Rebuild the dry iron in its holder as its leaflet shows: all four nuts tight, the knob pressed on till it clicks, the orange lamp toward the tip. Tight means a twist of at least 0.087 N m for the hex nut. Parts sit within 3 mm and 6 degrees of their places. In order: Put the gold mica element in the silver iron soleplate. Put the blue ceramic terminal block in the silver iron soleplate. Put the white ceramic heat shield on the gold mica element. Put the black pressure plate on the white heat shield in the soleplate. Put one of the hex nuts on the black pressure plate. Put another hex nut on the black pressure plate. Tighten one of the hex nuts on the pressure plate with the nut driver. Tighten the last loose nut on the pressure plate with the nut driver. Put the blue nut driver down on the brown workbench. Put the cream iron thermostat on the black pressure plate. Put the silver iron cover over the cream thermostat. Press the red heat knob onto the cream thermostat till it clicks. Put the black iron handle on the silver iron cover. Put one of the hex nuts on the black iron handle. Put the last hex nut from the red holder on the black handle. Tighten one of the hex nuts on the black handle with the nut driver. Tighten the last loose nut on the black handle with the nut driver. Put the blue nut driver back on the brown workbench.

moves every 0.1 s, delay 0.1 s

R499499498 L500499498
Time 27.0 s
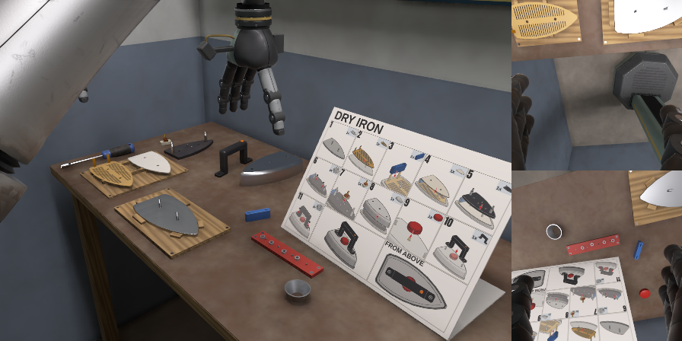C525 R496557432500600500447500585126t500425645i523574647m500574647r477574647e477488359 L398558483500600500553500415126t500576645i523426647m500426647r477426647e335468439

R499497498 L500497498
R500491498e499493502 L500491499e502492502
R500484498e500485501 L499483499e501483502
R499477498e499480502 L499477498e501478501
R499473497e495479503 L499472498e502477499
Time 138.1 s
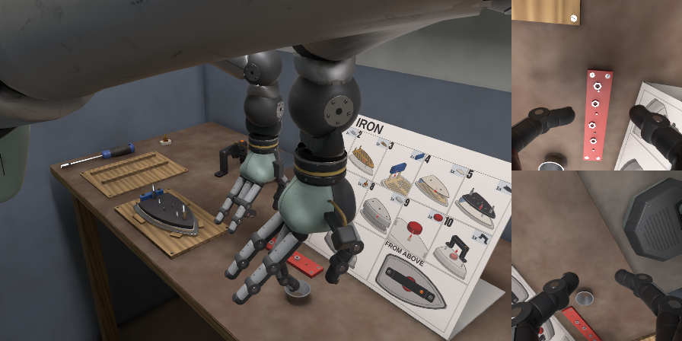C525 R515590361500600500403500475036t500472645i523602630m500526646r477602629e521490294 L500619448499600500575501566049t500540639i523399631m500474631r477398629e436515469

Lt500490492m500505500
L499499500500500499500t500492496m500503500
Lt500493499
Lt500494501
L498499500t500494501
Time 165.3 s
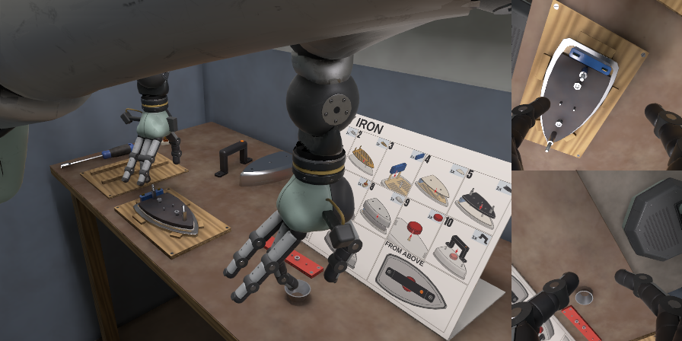C525 R514590361500600500403500475036t500472645i523602630m500526646r477602629e521491293 L439608489500600499540501592095t500559645i523400631m500447646r477397629e374504503

L478500545501478500500t500492499m500512500
L477499546500477500500t500492500m500512500
L477497546500477500500t500492500m500505500
L476497545501477500500t500491500m500505500e487501499
L477498543501477500500t500491500m500503500e493500499
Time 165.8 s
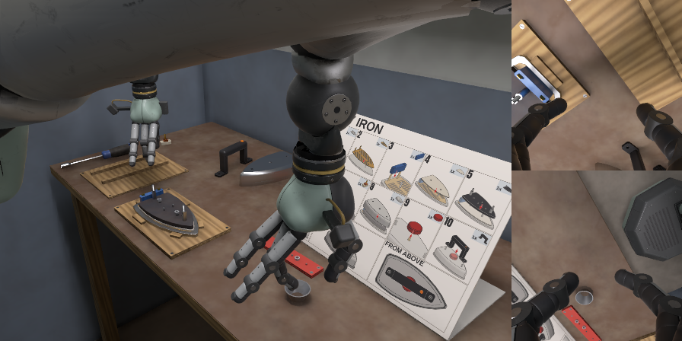C525 R514590361500600500403500475036t500472645i523602630m500526646r477602629e521491293 L427608515500600499497501600069t500549645i523400631m500463647r477397629e361506503

L478499541501478500500t500491500m500503500e495501500
Re501499503 L480499538501481500500t500499500m500501500e499502499
L485499529501485500500t500493499i500499499m500514497r500502502
L490499519500490500500t500499500i500498498m500501500r500501500
L495497508500495500500t500495500r500500499
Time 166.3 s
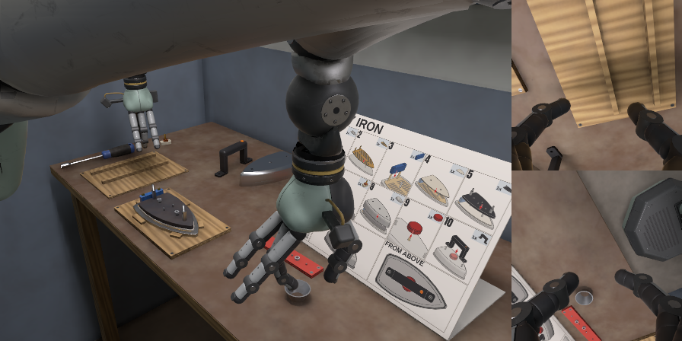C525 R514590361500600500403500475036t500472645i523602630m500526646r477602629e521491294 L417608536500600500461500592056t500541645i523400632m500468646r477397629e357507503

Li500496496r500499499
L500499499
hold
Li500497498 B500501501
B502509511
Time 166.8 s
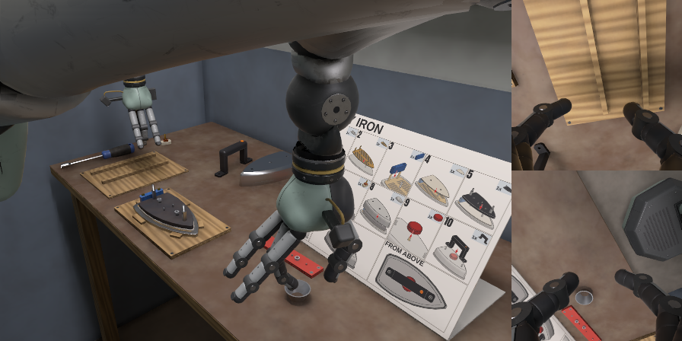C525 R514589361500600500403500475036t500472645i523602630m500526646r477602629e521490294 L416608538500600500456500590052t500536645i523400632m500467647r477397629e358507503

Li500497497 B505523528
B507536544
Li500499499 B507543551
B507542549
B506531536
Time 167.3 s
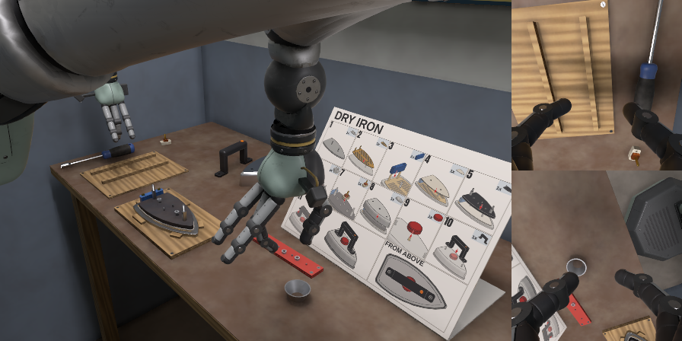C525 R507590388500600500407500463036t500472645i523602630m500526646r477602629e521490322 L387608552500600500446500584052t500536645i523397629m500466647r477397629e334507510

B503515519
hold
hold
hold
L496503503500500500500
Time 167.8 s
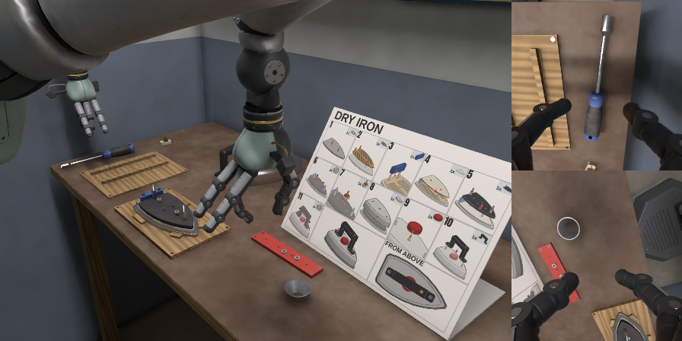C525 R500590402500600500410500457036t500472645i523602630m500526646r477602629e519491336 L371607558500600500441500581052t500536645i523397629m500466647r477397629e319506513

hold
hold
hold
hold
hold
